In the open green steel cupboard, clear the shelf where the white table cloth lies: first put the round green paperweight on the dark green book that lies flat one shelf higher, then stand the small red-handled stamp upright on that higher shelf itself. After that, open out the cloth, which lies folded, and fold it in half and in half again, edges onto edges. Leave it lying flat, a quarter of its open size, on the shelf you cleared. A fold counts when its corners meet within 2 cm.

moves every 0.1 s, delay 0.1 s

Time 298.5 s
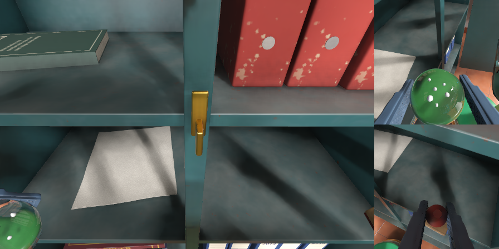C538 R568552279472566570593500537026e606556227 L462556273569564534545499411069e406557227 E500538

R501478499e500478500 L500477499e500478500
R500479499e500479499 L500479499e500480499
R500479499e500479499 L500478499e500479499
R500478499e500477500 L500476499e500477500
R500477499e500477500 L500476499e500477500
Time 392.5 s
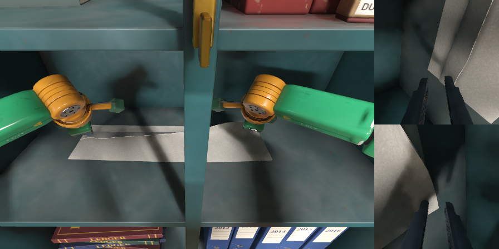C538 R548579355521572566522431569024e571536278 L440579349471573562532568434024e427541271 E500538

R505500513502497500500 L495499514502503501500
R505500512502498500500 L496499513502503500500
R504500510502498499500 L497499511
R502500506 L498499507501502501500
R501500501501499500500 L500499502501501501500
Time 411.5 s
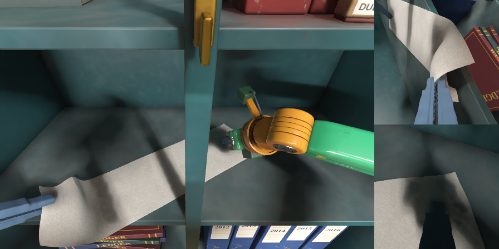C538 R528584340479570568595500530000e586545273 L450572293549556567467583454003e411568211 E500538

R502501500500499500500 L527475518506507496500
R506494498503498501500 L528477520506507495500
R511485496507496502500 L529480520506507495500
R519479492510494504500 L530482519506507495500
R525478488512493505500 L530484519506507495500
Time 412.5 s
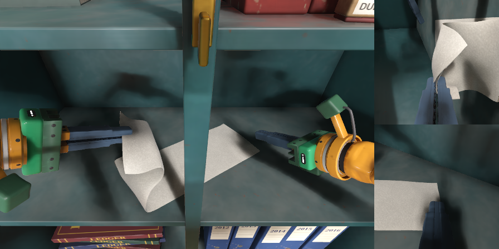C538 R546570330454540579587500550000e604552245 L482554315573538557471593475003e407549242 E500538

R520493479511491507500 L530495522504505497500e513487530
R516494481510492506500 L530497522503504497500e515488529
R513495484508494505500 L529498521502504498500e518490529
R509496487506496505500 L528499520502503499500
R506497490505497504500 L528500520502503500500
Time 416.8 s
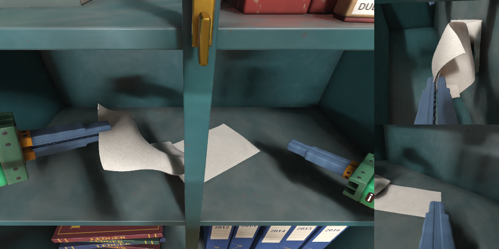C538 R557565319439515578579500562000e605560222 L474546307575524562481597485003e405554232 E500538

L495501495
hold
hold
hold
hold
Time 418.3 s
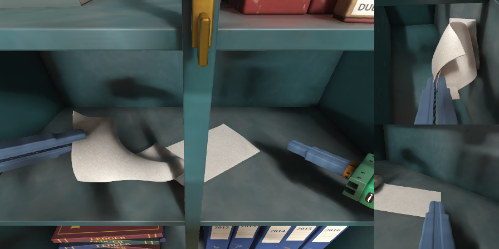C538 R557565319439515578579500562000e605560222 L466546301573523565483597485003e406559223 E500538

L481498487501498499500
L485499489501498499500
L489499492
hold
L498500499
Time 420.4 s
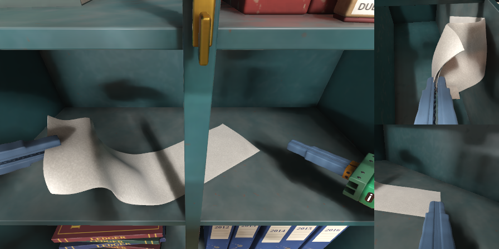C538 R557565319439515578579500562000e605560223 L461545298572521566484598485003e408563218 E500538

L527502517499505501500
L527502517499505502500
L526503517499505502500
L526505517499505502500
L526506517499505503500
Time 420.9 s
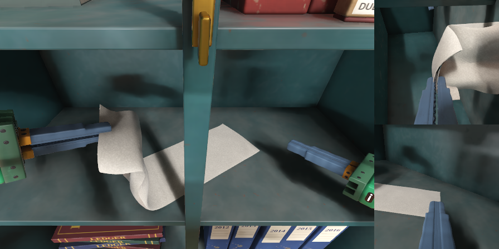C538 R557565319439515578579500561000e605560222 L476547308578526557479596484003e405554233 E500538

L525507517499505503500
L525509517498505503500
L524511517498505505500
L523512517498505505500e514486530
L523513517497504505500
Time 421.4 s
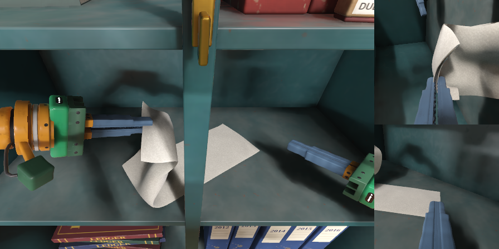C538 R557565319439515578579500561000e605560222 L491552318581534547470594483003e410547250 E500538

L522515516497503506500
L522517516498502507500
L522516516498502507500
L522517515497501507500
L523517514497500506500
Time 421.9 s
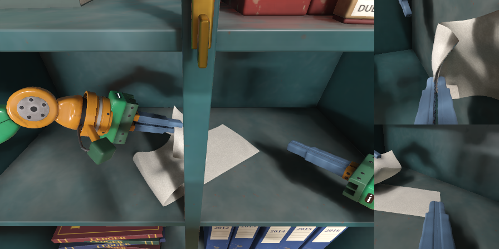C538 R557566319439515578579500561000e605560222 L504561327579546539458589479003e420542266 E500538

L522516513498500506500
L520515511498500506500
L517513510498500506500
L513510508499499504500
L510507505499499503500
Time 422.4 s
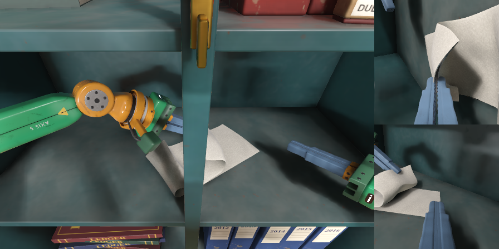C538 R557566319439515578579500561000e605560222 L516569333574557536449582475003e433540276 E500538

L504503502
hold
hold
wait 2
L500500499
hold
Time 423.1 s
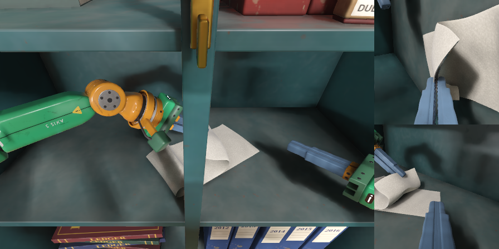C538 R557566319439515578579500562000e605560222 L518571335573559536447581474003e437539278 E500538

hold
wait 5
L503503501500500502500
L508506504499499503500
L512507506498498503500
L513508506499498503500
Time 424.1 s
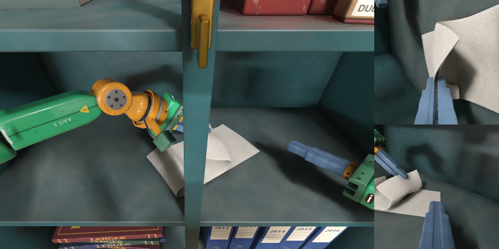C538 R557566319439515578579500561000e605560222 L520572336571561535446580473003e440539279 E500538

L513508506499498504500
L513507505499498504500
L511506504499498503500
L508504502499498502500
L503502500
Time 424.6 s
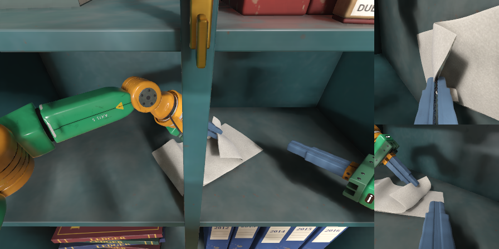C538 R557566319439515578579500561000e605560222 L527576339566566535442575469003e450539282 E500538

hold
L499500499
hold
hold
hold
hold
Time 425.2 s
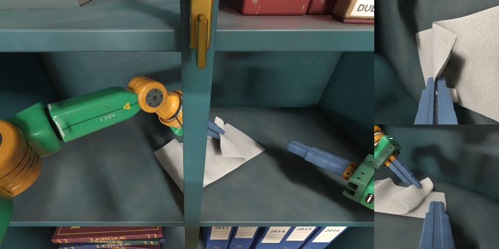C538 R557566319439515578579500562000e605560222 L529577339565567536441574468003e452539283 E500538

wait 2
R497500504497500497500
R494501511493499494500
R492503516489498492500
R491504520487499491500
R490504523487500490500
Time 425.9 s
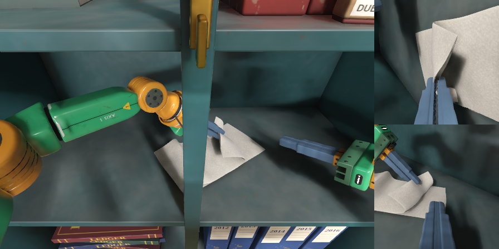C538 R554567324439530573577500564000e606556230 L529577339565567536441574468003e452539283 E500538

R488505523487499489500
R486508524486499488500
R485511526487499489500
R484515525490499491500
R484518522493499493500e479489532
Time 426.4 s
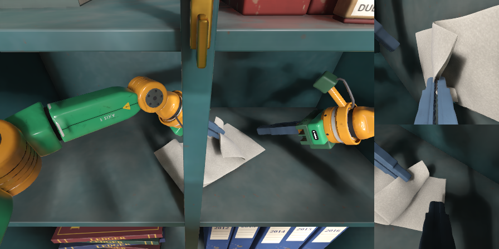C538 R546572338446559560574501567000e600549254 L529577339565567536441574468003e452538282 E500538

R487518516495500495500e483495523
R491516511498501497500e488501516
R494514507 Le502498500
R496510504501500499500
R498505501
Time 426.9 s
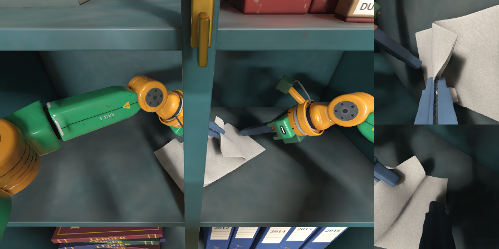C538 R541580345450567555574500567000e593547266 L529577339565567536441574468003e452538282 E500538

hold
R499500499
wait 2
R499502499
R499503499
R500504499
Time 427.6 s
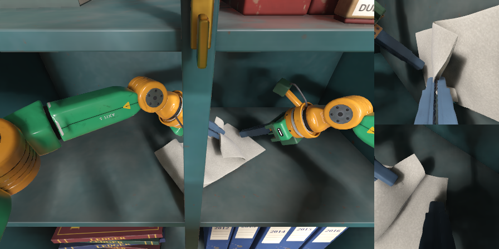C538 R540582346450567556574500567000e592548266 L529577339565567536441574468003e452538282 E500538

R500504499
R499500499
hold
hold
hold
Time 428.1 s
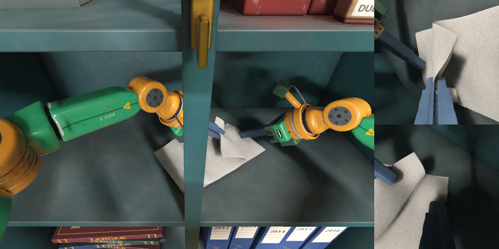C538 R541583346450566556574500567000e592548266 L529577339565567536441574468003e452538282 E500538

hold
hold
hold
hold
hold
hold
R500501499
hold
hold
R499502499
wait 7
L500500501500497500500
L501500503500494500500
L501500504500492500500
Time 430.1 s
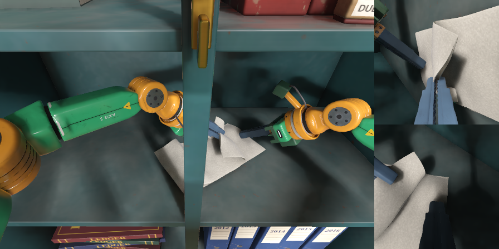C538 R541583346450566556574499567000e592548266 L529577340564567537442574467003e453537282 E500538

L501499504500491500500
L502499504500491500500
L502499504501492500500
L501500503501493500500
L500500502500494500500
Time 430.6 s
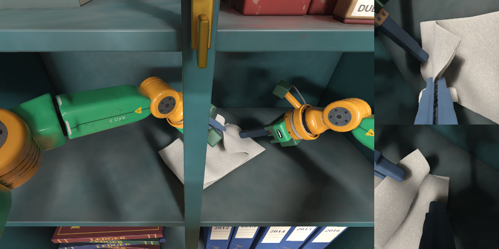C538 R541583346450566556574499567000e592548266 L530577342558567545447574459003e456533281 E500538

L500499501500496500500
hold
hold
hold
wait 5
R502495495500500501500 L499500499500500499521
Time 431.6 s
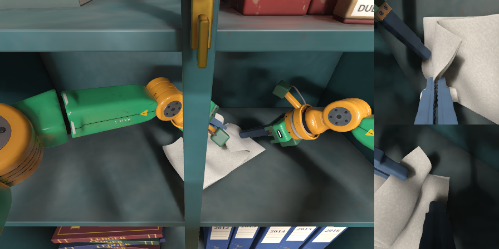C538 R541583346450566556574500567000e592548266 L531577343555567550450574456003e458531280 E500538

R505488491502501502500
R509481485507501505500 L499500499500500500500
R512479478510501508500
R514480473512502510500
R514482471513502511500 L500500499
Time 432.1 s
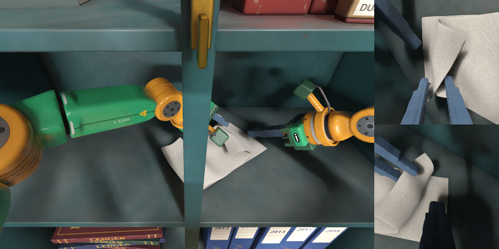C538 R545576340446557562575499566000e599549256 L530577343555567550450574455024e458532280 E500538

R513484472513501510500 L505501501501501499500
R513486474512501510500 L510502504501503498500
R511489477510501509500 L514502507502503496500
R508491481509500507500 L515502509504503495500
R505494485507500505500 L516501509506503494500
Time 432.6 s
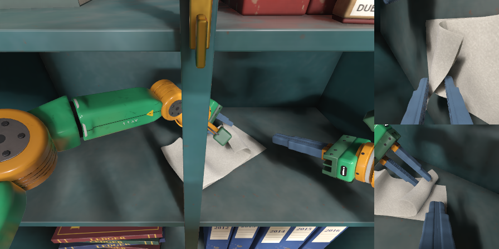C538 R553568326441530575578500562000e606555233 L535578345559564549451576458024e460535282 E500538

R504495489505500504500 L517500509507503493500
L517499509506503493500
R499499498 L517498509506503493500
L515495510506503493500
L512491510505502494500
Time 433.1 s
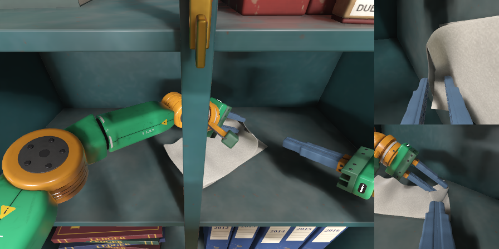C538 R555566322440520577579500562000e605556226 L543578350568554551458584467024e466544284 E500538

L507487507504501495500
L503483504503500496500
L500483503
L499486501502500498500
L499491500
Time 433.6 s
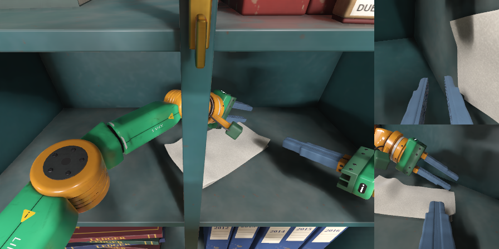C538 R555566322439520577579500562000e605556226 L548571355573544552465590474024e471547284 E500538

R499499499
hold
hold
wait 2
L498500498
hold
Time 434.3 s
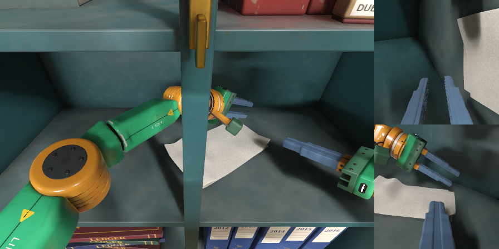C538 R555566321439520577579500562000e605556226 L548569355574542553466591475024e471547284 E500538

hold
hold
R498500501499500499500 L494498495498499499540
R498500504497500497500 L489498492495497497540
R497501507495500496500 L484498489493496496540
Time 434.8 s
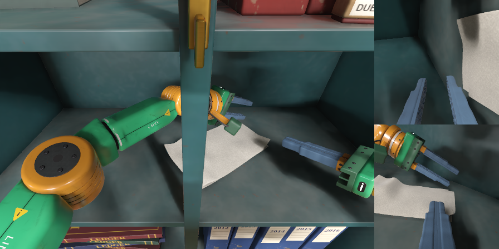C538 R555566322439522576578500562000e605556226 L546569354574542553467590473041e469546284 E500538

R498501508494500495500 L482498487491496495529
R498501509493500495500 L481498486489495495500
R498501511493500495500 L480498486487494494500
R497502511493500495500 L480498485486493493500
R497502510494501495500 L481499485486493493500
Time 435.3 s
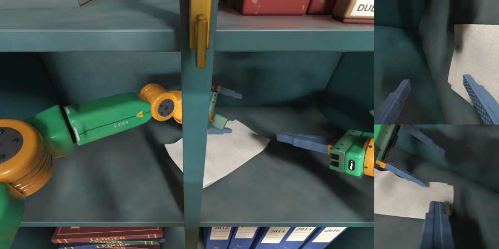C538 R554567328441537572577501563000e606554235 L537567348573545551480586453080e456539283 E500538

R497502509495501495500 L483498486486493493500
R497502508495500495500 L484498487486492494500e488488493
R497502507495500496500 L485499488486492494500e490489493
R497501506495500496500 L486499488486493493500e490493494
R497502506496500496500 L487499488486493493500e490494494
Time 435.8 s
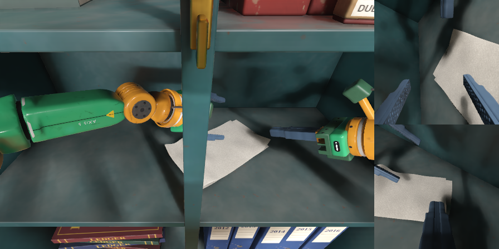C538 R552568333445550567577500564000e604552245 L528567342572549549499572430080e447532279 E500538

R497503506497500497500 L487499489486492494500e491494494
R497503505497500497500 L488499489486492494500
R497502505497500497500 L489499489486492494500
R498502505497500497500 L489499489486491494500
R498504504497500497500 L489499489487491494500
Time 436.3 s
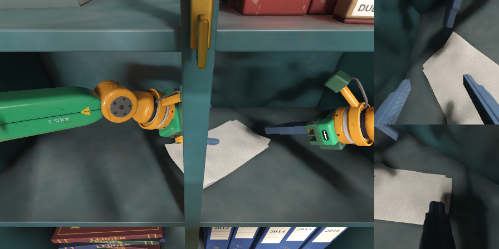C538 R551570336447557563577500564000e601550252 L522566337571553547516552416080e441528275 E500538

R498504503497500498500 L489500489487491495500
R498504503498500498500 L488501488486491495500
R498504502498500498500 L488500488487491495500
R498505502498500498500 L489500488487491495500
R499505502498500498500 L489501488487492496500
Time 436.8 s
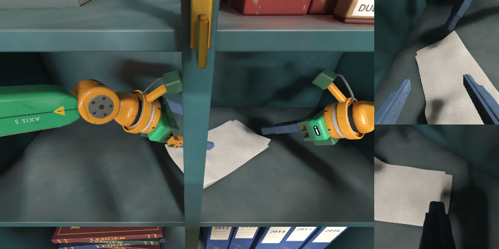C538 R551572339450563559577500564000e599549256 L516566330569558545537525411080e437524270 E500538

R499506501498500498500 L488502488489493496500
R499506500 L489503488490493497500
R499507500499501499500 L489503488491493498500
R500508500 L488504488492495499500
R499508500500500499500 L488505488494496500500
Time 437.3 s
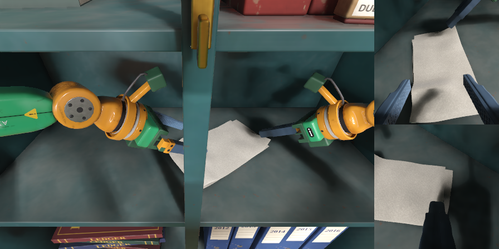C538 R550576340452566558577500564000e598549258 L510568324566562542551504414080e433522265 E500538

R499507500 L490505490496498501500
R500506499 L492504492497499502500
R500504499 L495503495
hold
hold
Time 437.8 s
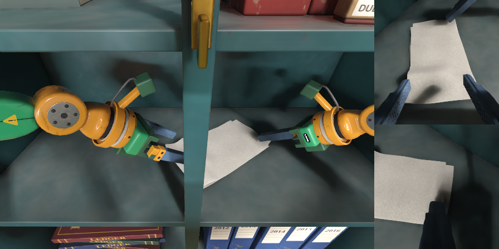C538 R551580340452566558577500564000e598550258 L506570321564566540553500415080e430521262 E500538

hold
hold
hold
L500500500
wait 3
R500501499499500500500 L500503498
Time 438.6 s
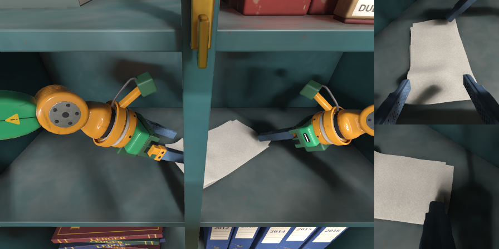C538 R550580340452566558577500564000e598550258 L506570321564566540553500415080e431521262 E500538

R500503499 L500507497
R499504499 L500509497500499500500
R499503498 L500510497
R500502498 L499510497
L498510497
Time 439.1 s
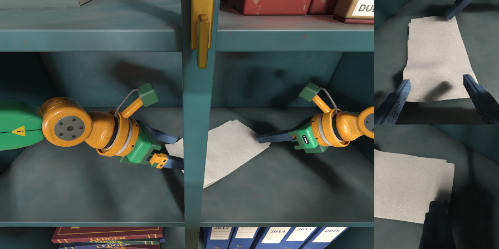C538 R551581340452567557577500564000e598551259 L506574320563566541554500416080e431521262 E500538

L497510496
L497509496
L497508497
L497507497
hold
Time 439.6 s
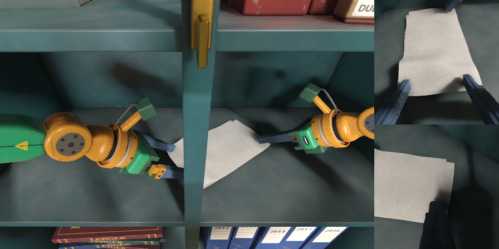C538 R551581340452567557577500564000e598551258 L505579319564566541554500416080e431521263 E500538

hold
L499500499
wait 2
R499500499
R499501499 L500501499
R500502499
R500503499 L499501499
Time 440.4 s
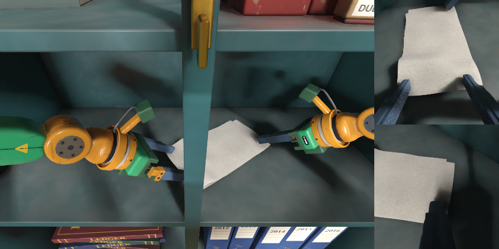C538 R551582340452567557577500564000e598551258 L505580319563566541554500416080e431521263 E500538

hold
R499502499
L500501499
R500502499499500499500
hold
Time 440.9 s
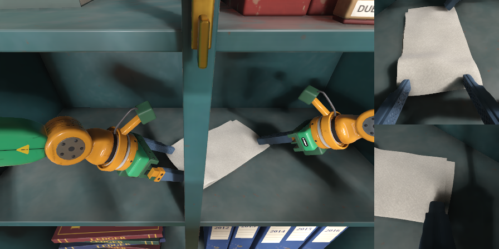C538 R551582340452567557577500564000e598551259 L505581319563566541554500416080e431522263 E500538

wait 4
L500501499
L500503499
L500505500
L500505500
L499504499
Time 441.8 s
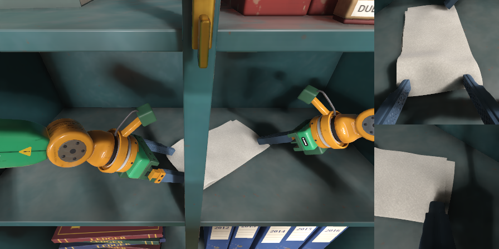C538 R551582340452567557577500564000e598551259 L505582319563566541554500416080e431522264 E500538

L499504499501499500500
L500505499
R500500499500500500500 L500500499500500500500
hold
hold
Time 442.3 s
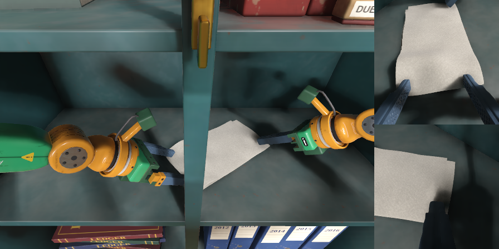C538 R551582340452567557577500564000e598551259 L505583319563565542555501416080e432521264 E500538

hold
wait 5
L499501498
L497501497
L496501497
L496500497
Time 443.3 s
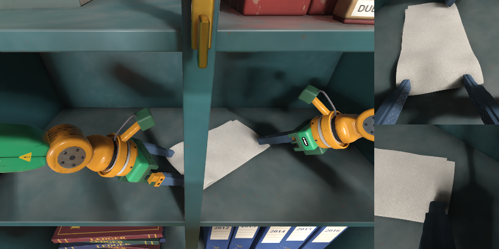C538 R551582340452567557577500564000e598551259 L504583318563565541554500416080e431521263 E500538

L496500497
L496501497
L496501497
L496500497
L497500497
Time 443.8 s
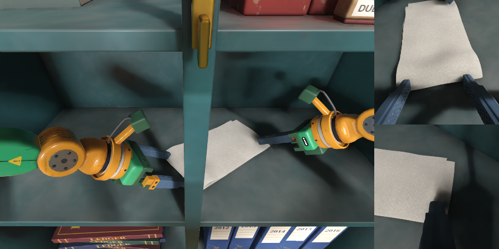C538 R551582340452567557577500564000e598551259 L502583317563565541555500416080e429522262 E500538

hold
hold
L499490500499500498500
L498480501499500496500
L497477505498498493500e485515498
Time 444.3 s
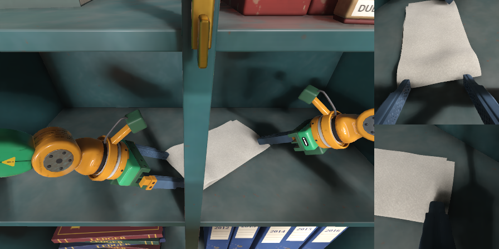C538 R551582340452567557577500564000e598551259 L501582317564565541555499416080e427523261 E500538

L497477510496495490500e486518501
L497481513494492487500e489518502
L497485513492491486500
L498488513492492486500
L499491514492492486500
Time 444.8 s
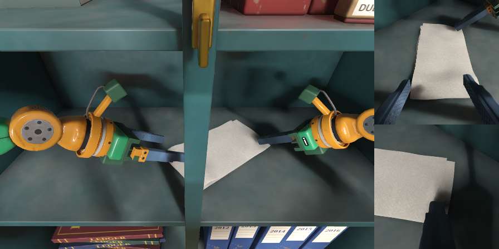C538 R551582340452567557577500564000e599551259 L499570322571556542561480423080e421531260 E500538

L500493514491491487500
L500494513490491487500
L500495512490492487500
L500496512489493487500
L501497511489493487500
